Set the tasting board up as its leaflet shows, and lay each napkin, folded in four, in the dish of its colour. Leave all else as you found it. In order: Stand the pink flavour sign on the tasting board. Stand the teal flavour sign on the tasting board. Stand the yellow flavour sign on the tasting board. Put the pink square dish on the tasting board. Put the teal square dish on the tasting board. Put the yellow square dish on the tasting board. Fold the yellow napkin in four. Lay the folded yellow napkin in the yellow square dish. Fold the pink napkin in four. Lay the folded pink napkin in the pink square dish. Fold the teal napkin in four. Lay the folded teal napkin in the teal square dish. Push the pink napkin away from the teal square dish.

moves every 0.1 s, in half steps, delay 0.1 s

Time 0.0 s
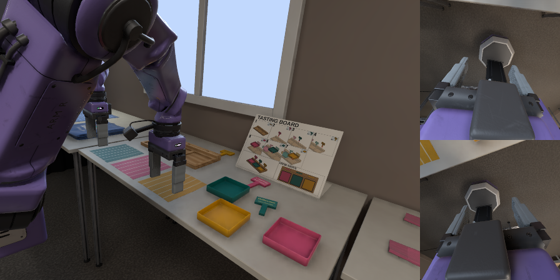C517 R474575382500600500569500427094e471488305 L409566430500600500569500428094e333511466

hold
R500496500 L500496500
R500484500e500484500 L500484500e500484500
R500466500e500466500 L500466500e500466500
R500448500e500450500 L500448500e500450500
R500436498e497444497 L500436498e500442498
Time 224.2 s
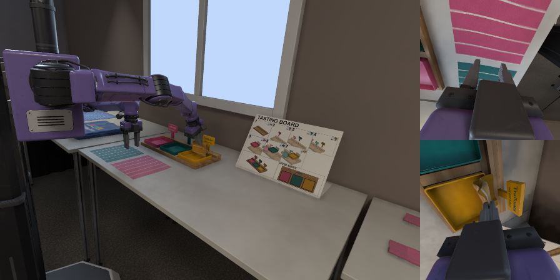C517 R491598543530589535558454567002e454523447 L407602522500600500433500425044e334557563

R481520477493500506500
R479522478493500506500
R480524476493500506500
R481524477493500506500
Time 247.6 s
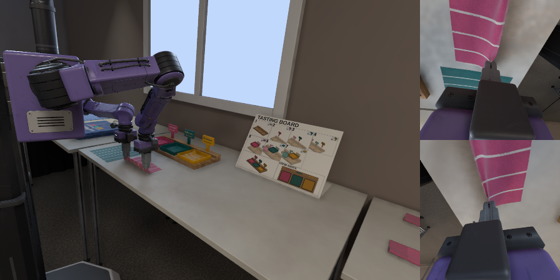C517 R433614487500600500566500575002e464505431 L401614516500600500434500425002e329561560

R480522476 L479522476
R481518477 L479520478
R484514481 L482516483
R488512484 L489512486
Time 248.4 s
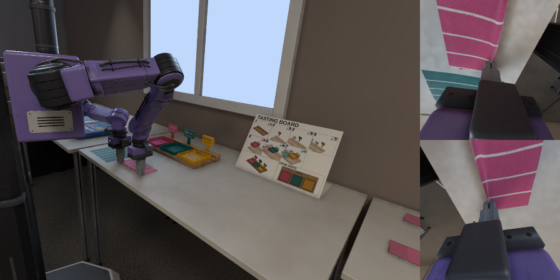C517 R429619482500600500566500575002e464507432 L396619511500600500434500425002e327563558

hold
L500498500
L500494500
L500490500
L498486498
L495488495
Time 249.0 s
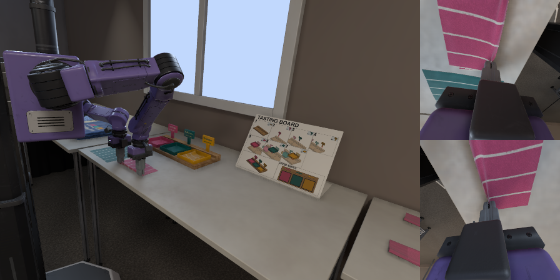C517 R429619482500600500566500575002e464507432 L396618511500600500434500425002e327563559

L490490490
L487496486
L487500486
L489506488
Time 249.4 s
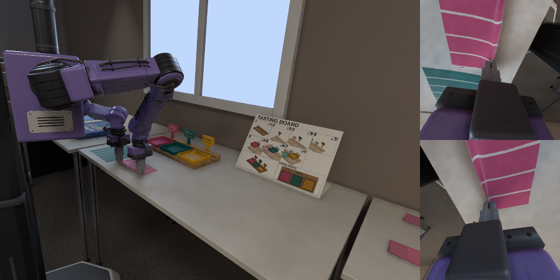C517 R428619482500600500566500575002e464507432 L395617510500600500434500425002e327563559

L492508490
L494510491
L496508493
hold
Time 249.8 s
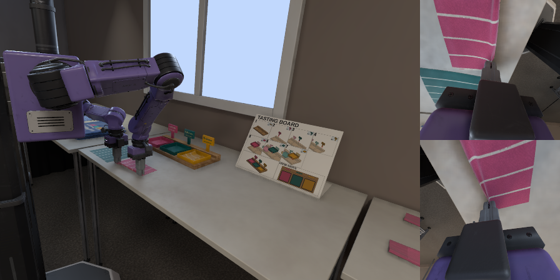C517 R428619482500600500566500575002e464507432 L393617508500600500434500425002e326563558

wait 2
R500502498
hold
Re502500502 L498502500e495494495
Re501496504 Le492486491
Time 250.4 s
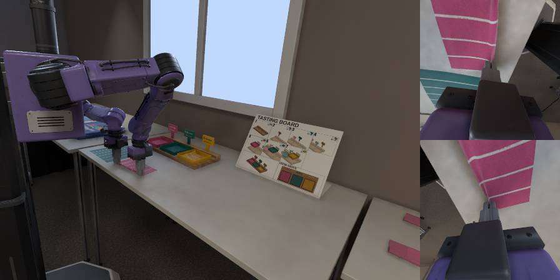C517 R428619482500600500566500575002e464507432 L393618507500600500434500425002e326564558

Re500492508 Le491476488
R502502500e499490513 L500502500e493470487
Re497488513 Le493466487
Re496488511 Le493466487
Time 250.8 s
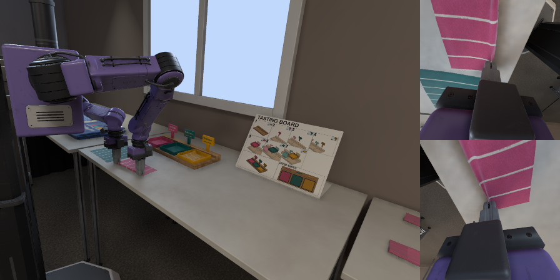C517 R428619482500600500566500575002e464506433 L393618507500600500434500425002e325560557

R500500500e496488511 Le493470487
Re498490509 L500500500e496474489
R500498500 L500498500e496480493
Le497486497
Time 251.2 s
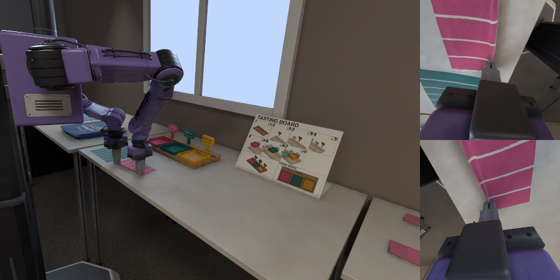C517 R428619482500600500566500575002e463504435 L393618507500600500434500425002e324555554

hold
hold
hold
R500498498503500497500 L498500500503500497500
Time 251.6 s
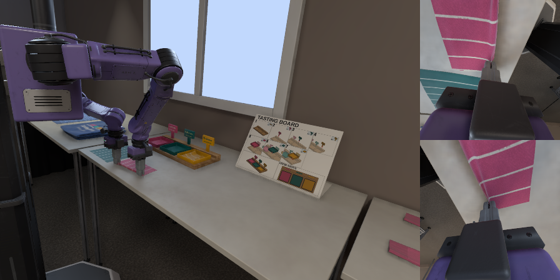C517 R428619482500600500566500575002e463503436 L393618507500600500434500425002e324553554

R500498498507500494500 L498498500507498494500
R500498498514498489500 L498500498514498489500
R500498500519496484500 L498500498521498485500
R500496498524496479500 L497500497526496480500
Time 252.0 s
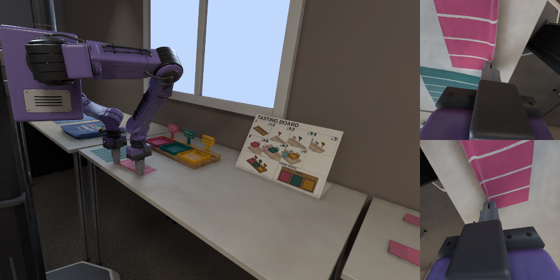C517 R428619482504600505566494575002e463502436 L393618507504600504434506425002e323553554

R500494498526496478500 L497500495528496478500
R499494496528496476500 L497498495528496478500
R499496496530496477500 L497498495528496478500
R499496494530496477500 L497498497528496478500
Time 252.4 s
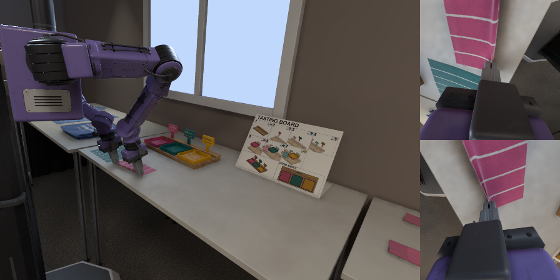C517 R428618482515597518562477575002e462501437 L392618506515597518438524426002e322554552

R499498494530496477500e508540488 L497498497530494477500
R497498497530496477500 L497498497530494477500
R497498497530496477500 L497498495530494477500e500524473
R497498497528496478500 L497500495528496480500e499526474
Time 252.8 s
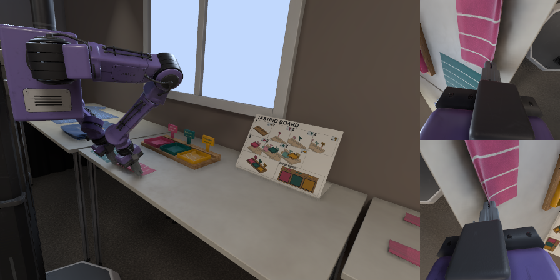C517 R428618481528589537555454569002e463506436 L392618506529589537446547430002e322557550

R497498495526496480500 L497498495526496480500e499526474
R497498495521496483500 L497498497521498485500
R497498497516498488500 L496500499516498488500
R500498498
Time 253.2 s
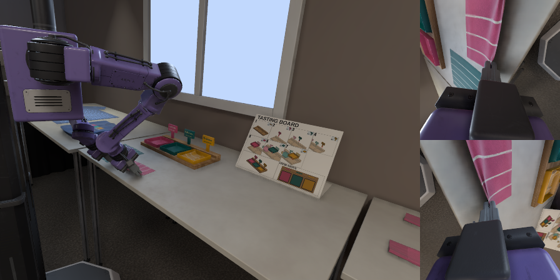C517 R427617480537578550547438563002e463514435 L391618505537579549453562437002e322561545

L498500500
hold
hold
R502496500500500500514 L500500500497500503515
R500494498498500500513 L500498500493500506507
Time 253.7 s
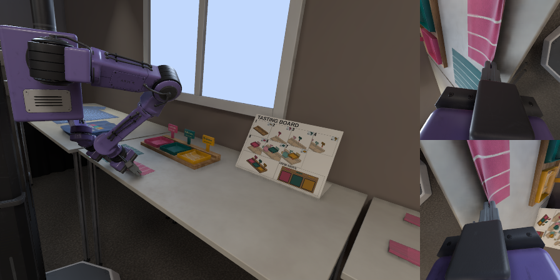C517 R427617480538577552546436561002e463516435 L391618505539577551454564438002e322562544

R492492490491500506500 L500500498486500511500
R485490477484500512500 L500498498481500514500
R484486473477500515500 L499498496475500518505
R490482473475500518505 L497500495472500520511
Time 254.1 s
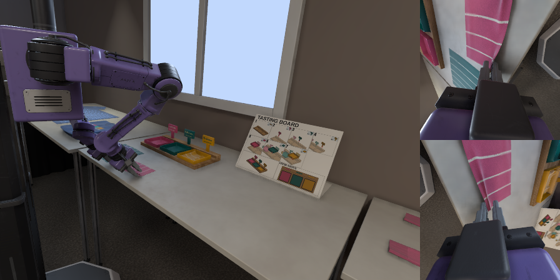C517 R427616479537578550547438563015e463513434 L391618505535580548452559436008e322560546

R500478480473500518500 L497502495470500521500
R511472483474500520507 L497502495470500523505
R516470486472500520500 L497500495470500523500
R520468488472500520500 L494502493470500523505
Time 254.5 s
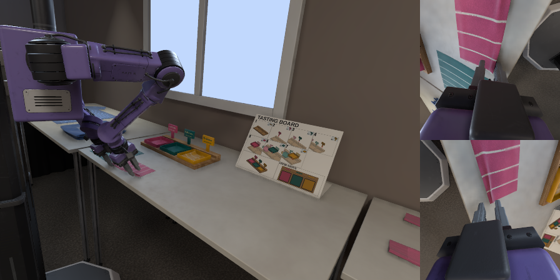C517 R425612474527589536553455572024e465503433 L391618504524592532445540426024e323558549

R518468490472500520500 L495502495470500521500
R518468490474500520505 L495502495470500521503
R517468492474500520500 L495500497472500520500
R515472493475500518500 L497500495473498518500
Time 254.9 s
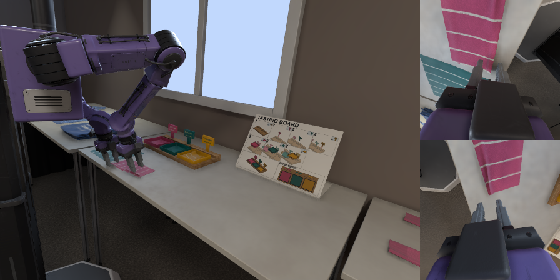C517 R428608472517596523557472577029e464490430 L390618503512598517441521422032e322555551

R511478496481500514500 L497500495479500515500e496500499
R507484494486500511500 L499500496484500510500
L498500498491500506500
R502494498497500503504 L500500498497500503505
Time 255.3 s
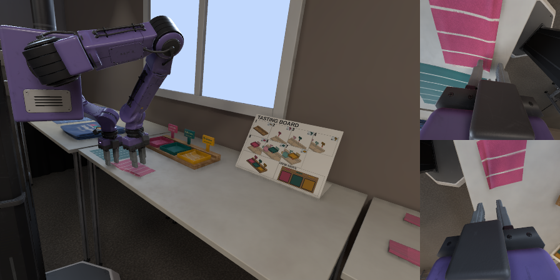C517 R430603471507599510559488580029e463482429 L389618502502600503440503420032e322555552

hold
L500500500500500500497
R500502500500500500497
hold
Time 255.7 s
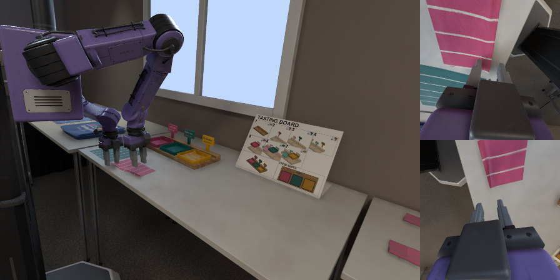C517 R431602471505600508559491580033e463481428 L389618502500600500440500420034e322555552

hold
hold
hold
R502498498 L504488499500504500500
R503496497 L506478499500510500505
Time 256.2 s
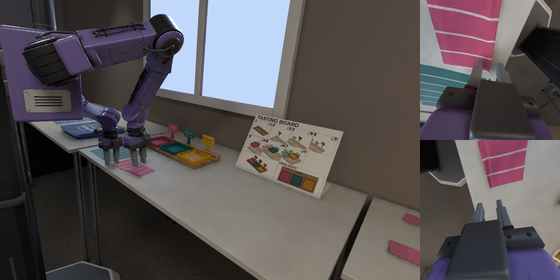C517 R431602471505600508560491580030e463482428 L389618502500600500440500420034e322555552

R509496494498502500505 L512466499500522500500
R512498491498502500503 L516466499500530500500
R516498490 L522474497500538500500
R518496490498502502500 L526486497500544500500
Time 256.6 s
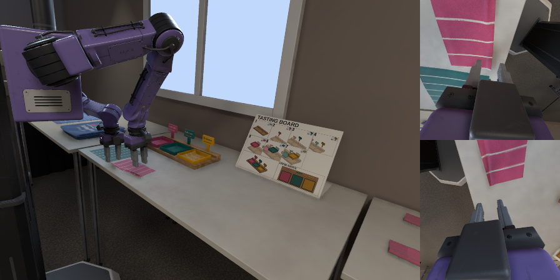C517 R432602470505600507560492579033e463481427 L391613502500600500431500428039e324554554

R518494490498502502500 L528496498500546500500
R518492490498504502500 L526500499500546500500
R517492492 L526498499500546500500
R517492492498504500503 L524498497500546500500
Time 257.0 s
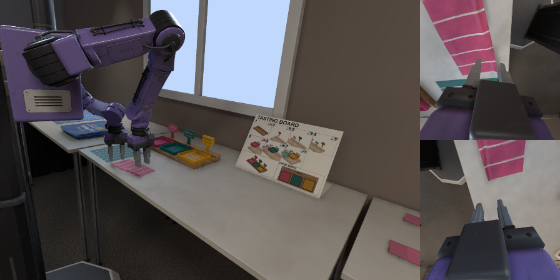C517 R435601468504600506561493579033e464480424 L396612502500600500414500449039e330553555

R516494490496502501500 L524496499500546500500
R518494488497502503500 L526496499500546500505
R516494488 L527496500500546500500
R516494488498502502503 L526496499500546500500e531498502
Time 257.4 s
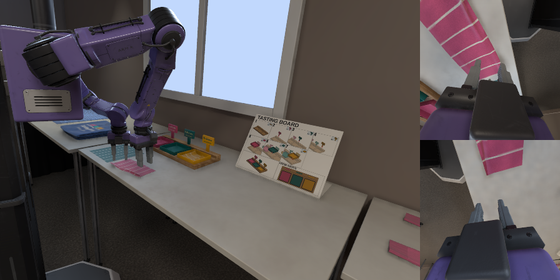C517 R438600466503600504563495578036e465479422 L400611501500600500403500475044e336552557

R516494488498502500500 L524496499500546500500
R518494490498504500500 L524496497500546500500
R516494490498504500500e508500480 L524496497500546500500
R516494490 L526498497500546500500
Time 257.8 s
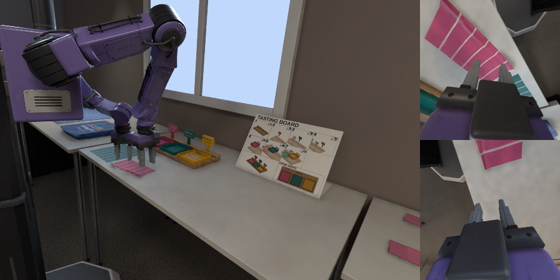C517 R441599465502600503564496577039e465478419 L404611501500600500400500502044e341552557

R516494488497502503500 L528498496500544500500
R516494488497502503504 L528498498500546500500
R516494490 L527500500500546500500
R517494492498502500500 L527506502500546500500
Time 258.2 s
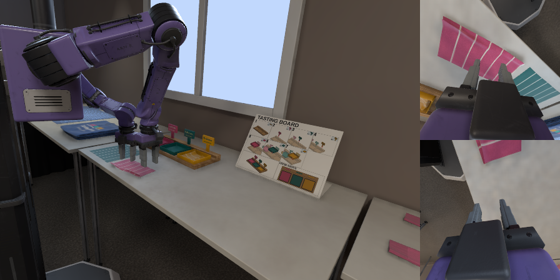C517 R444598463501600502565498576043e467478415 L409610500500600500404500529044e347550558

R517494492498502500500 L527516500500542500500
R515494493498504500500 L525524501500540500500
R513496493 L518526500500532500500
R509496496 L515520501500524498500
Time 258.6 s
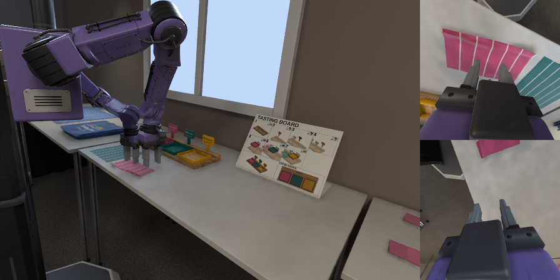C517 R447597461501600501566499575043e467477412 L413613501499600500415499553044e352549558

L509512502
hold
R500500500
L500500500
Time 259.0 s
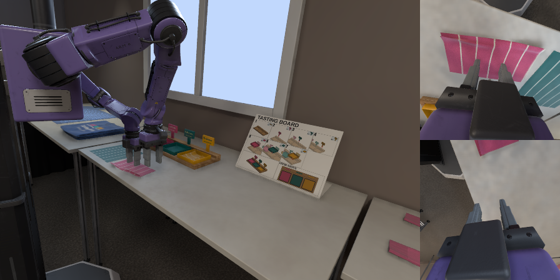C517 R448596461501600501566499575043e467477411 L415615501500600500419500559044e354549557

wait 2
L500502498
L500504498
L498510498e497510495
L498512498e496510493
L498514498e496510493
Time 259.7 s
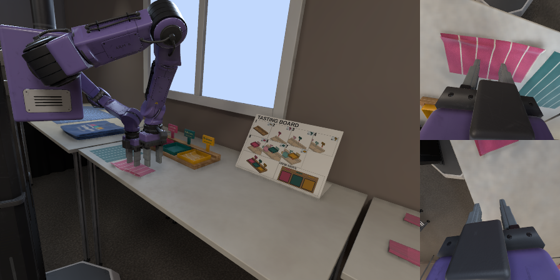C517 R448596461501600501567499575043e467477411 L415616501500600500419500559044e353549557

L500516498
L500518498
L500518498
L500512500
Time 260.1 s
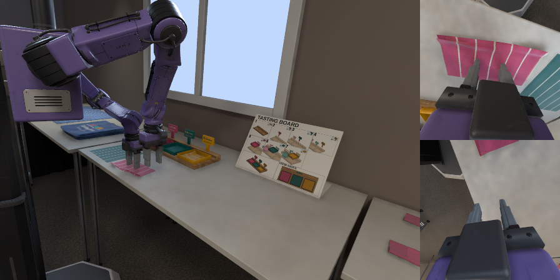C517 R448596461501600501567499575043e467477411 L414619500500600500419500559044e353551556

L500508500
L500508500
hold
hold
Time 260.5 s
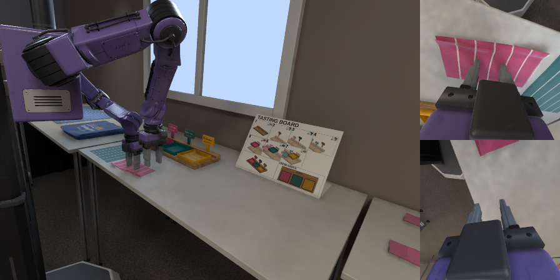C517 R447596461501600501566499575043e467477411 L414620500500600500419500559044e353551555

L500508500500500500490
L500506500500500500490
hold
hold
L500506502500500500494
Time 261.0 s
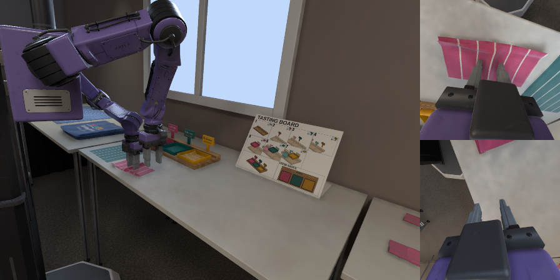C517 R447596461501600501566499575043e467477411 L415620500500600500419500559034e353551555

hold
L500506500500500500492
hold
L498506502500500500493
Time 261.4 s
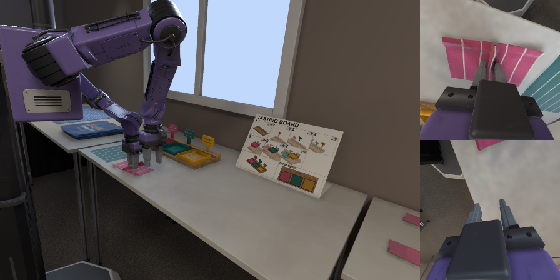C517 R447596461501600501566499575043e467477411 L415620500500600500419500559021e353551555

hold
L498506502500500500494
hold
L498506500
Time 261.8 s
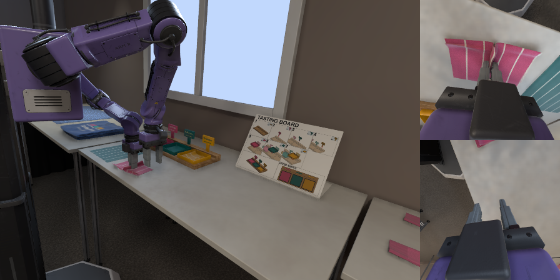C517 R447596461501600501567499575043e467477411 L415620500500600500419500559008e353551555

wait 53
L498504502
L498502502
L498498502
L500496502
R500500500 L502496502
L502496500
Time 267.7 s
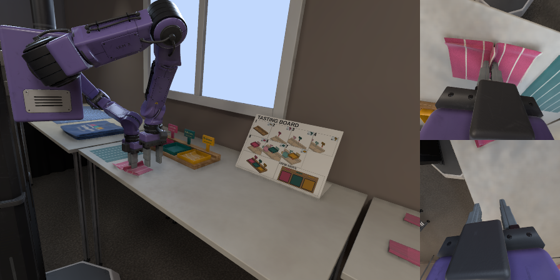C517 R448596461501600501566499575043e467477411 L414620500500600500419500559008e353551556

L502496500
hold
hold
L500498500
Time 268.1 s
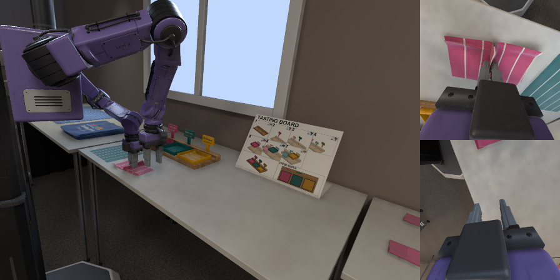C517 R448596461501600501566499575043e467477411 L415619500500600500419500559008e353551556

hold
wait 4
L500492498
L498482498
L496466499
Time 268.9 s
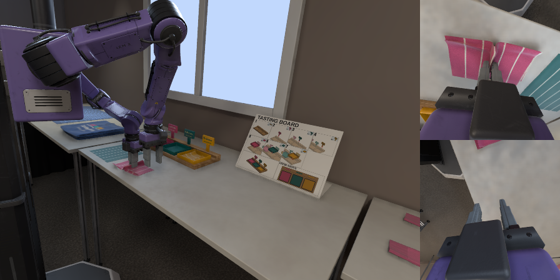C517 R448596461501600501567499575043e467477411 L415619500500600500419500559008e353551556

L496456501
L496444501
L496436501
L498432500500498502500
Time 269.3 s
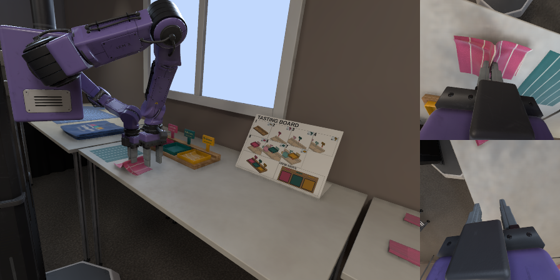C517 R448596461501600501566499575043e467477411 L414613500501600500419500559008e354548558

L500432502500496502500e509478512
L502434510500490500500e505480513
L504434518500486500500e499478515
L506436527500480500495
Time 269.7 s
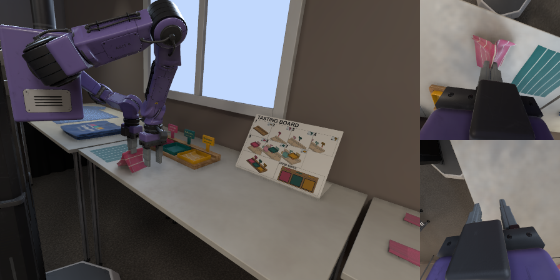C517 R448596461501600501566499575043e467477411 L414601501500600500419500558006e355544560

L507438533500476502500
L507442533500474500500
L506446529500474500500
L505456522500480500500
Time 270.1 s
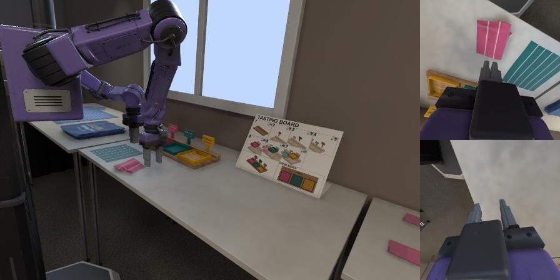C517 R448596461501600501566499575043e467477411 L415589506500600500411500546006e354539563

L505468513500486500500
L502484508500492502500
hold
hold
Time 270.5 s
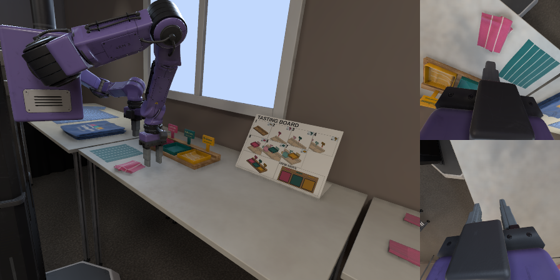C517 R448596461501600501566499575043e467477411 L416583509500600500407500537000e354537565

hold
hold
hold
R496502509500498502505 L494506499500502500507
R490504519500494502503 L487514499500504500517
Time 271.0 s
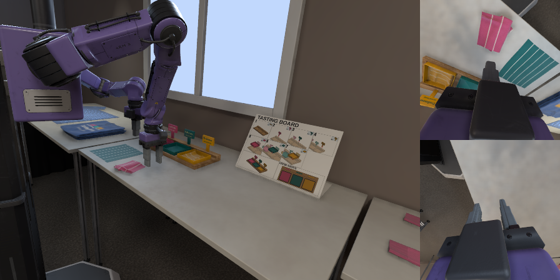C517 R448596461501600501566499575044e467477411 L416583509500600501407500536000e354536565

R479510537500490500500 L475528497500506500500
R470514551500488500500 L464538495500510500514
R462520563500484500500e489530564 L452548494500512502500
R460522570500482500500e487536566 L448554495500514502514
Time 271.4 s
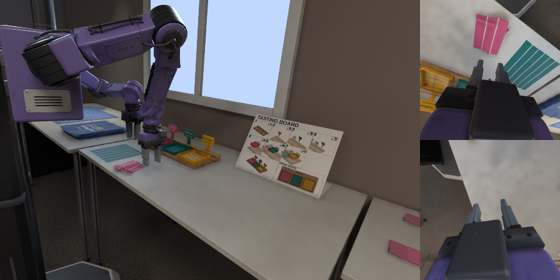C517 R444598467500600500562500578046e466478417 L412588508500600501408499540031e351538565

R458526572500482500503e484540567 L445556493500512502500
R456528573500482500504e478540570 L445554491500512502514
R453530569500482500500e475542567 L445552491502514502500
R451528566500484500500e473542563 L445552491502514502514
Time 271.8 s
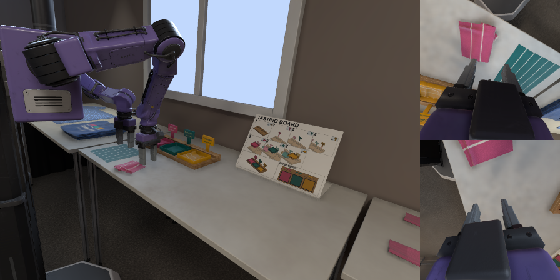C517 R437603480500600500553500585050e464485428 L402597507498600501412498547059e344540565

R450532562502486500500e470542560 L445554493500514502500
R449536556502488500500e469544556 L445556493500514502512
R449540548502492500500 L448554495501512504500
R451540541502494500500 L452550496500512502505
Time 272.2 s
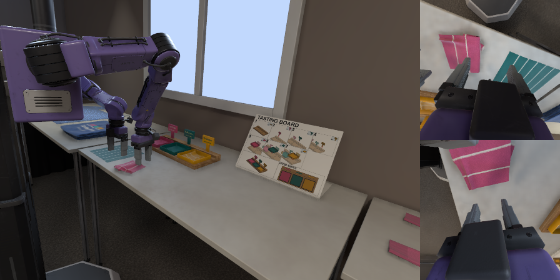C517 R429609490500600500546500589050e459492439 L393606506498600502416497554085e337541565

R460534533502496500500 L461538498500508502500
R470524525 L471528498500508502500
R483512514500498500500 L484514499
hold
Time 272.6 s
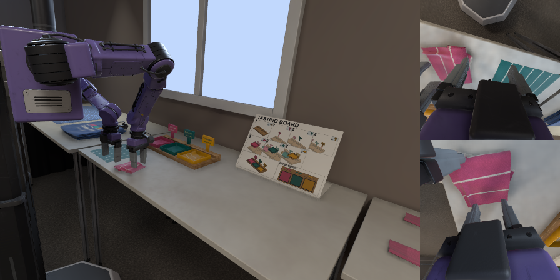C517 R422614496501600500544500590050e454499447 L387613506497600503419496558090e332541564

hold
hold
R502502500 L500500500
R502504502 L498502500
R502510502 L494502501
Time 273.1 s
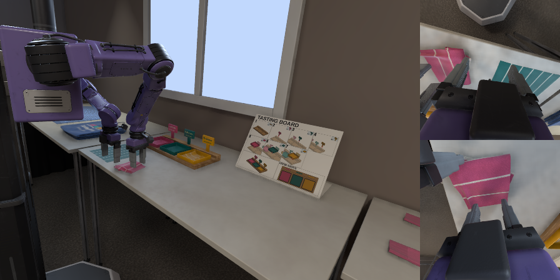C517 R422614496500600500543500590050e453499447 L386613506496600503420495559090e332541564

R502514502 L492504502
R502518500 L492506502
R502518500 L494510501
R500518500 L496512501
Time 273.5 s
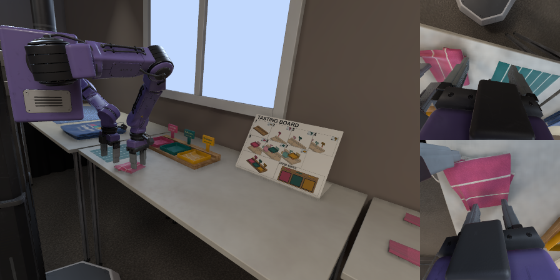C517 R422617497500600500543500590050e453501448 L385614507496600503420495559090e331541564

R500518500 L498510500
R500516500 L500508500
L500504500
R500506500
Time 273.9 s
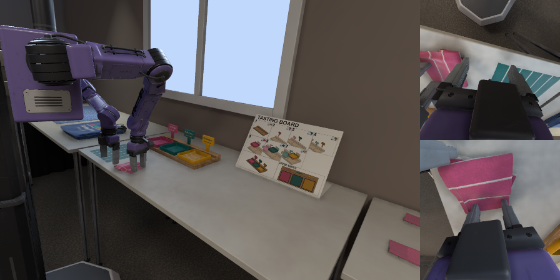C517 R422620497500600500544500590050e452503449 L384616507496600503420495559090e330541564

hold
L500500500
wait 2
L500502500
L500504500
L502506502
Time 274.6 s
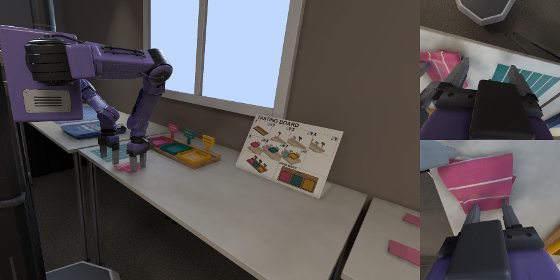C517 R422620497500600500544500590050e452503449 L384616506496600503420495559090e330541564

L505508503
L507510503
L506512501
L506510499
